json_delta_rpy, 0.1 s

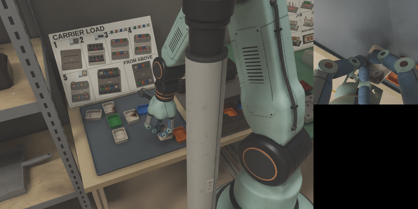R 302 149 63, 0 15 -99, 1 -99 -15, 8, tips 0 -8 144, 14 4 146, -12 4 147. Base. Camera -282 371 744, 70 -26 -67, -37 -93 -2

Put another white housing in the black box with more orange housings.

{"arm": {"position": {"x": 9.4, "y": -12.2, "z": 16.9}, "rotation": {"roll": -0.5, "pitch": -0.3, "yaw": 0.0}, "grip": 0.00, "index": {"index_x": 1.0, "index_y": 1.1, "index_z": 1.0}, "middle": {"middle_x": -1.0, "middle_y": 1.0, "middle_z": 1.1}}}
